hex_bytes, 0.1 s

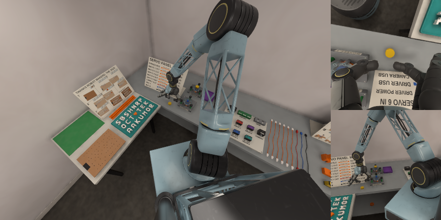R 59 799 662, 0 100 1, -89 0 45, 35, tips 0 -30 158, 30 123 158, 0 28 160, -30 125 157. Base. Camera 872, 0 83 56, 100 0 0

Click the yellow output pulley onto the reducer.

81583586B7F97F88ABC48800800800800800800800800800800800800800800800
